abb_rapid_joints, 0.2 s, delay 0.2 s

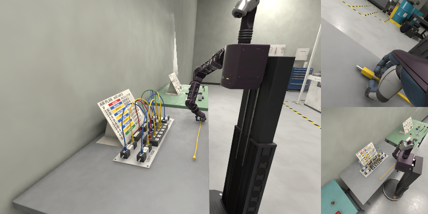R joints 24 70 -93 96 -103 63 49, 104 -377 -1, -6 -20 -98, -96 28 0, 9, tips 14 24 91, 14 55 92, 6 36 63, -8 34 56, -18 33 50. Torso joints 863. Base. Camera 534 862 541, -7 -95 -31, -100 6 2
MoveAbsJ [24.5,70.0,-93.4,95.8,-102.7,62.8,49.1], vmax, fine, tool0;
g_MoveTo 9.5;
Set_thumb [14.4,23.7,90.7];
Set_index [14.5,55.2,91.9];
Set_middle [5.6,36.2,62.8];
Set_ring [-8.5,33.8,55.9];
Set_little [-17.9,33.1,49.8];
Set_torso [862.6];
Set_base [0.0,0.0,0.0];

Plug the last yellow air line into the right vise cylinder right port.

MoveAbsJ [24.3,69.6,-93.3,95.0,-102.3,62.6,48.7], vmax, fine, tool0;
g_MoveTo 3.4;
Set_thumb [14.6,27.8,90.5];
Set_index [15.5,50.2,91.8];
Set_middle [5.6,36.3,62.9];
Set_ring [-8.1,33.6,56.4];
Set_little [-17.3,33.3,49.0];
Set_base [-0.1,-0.1,0.0];
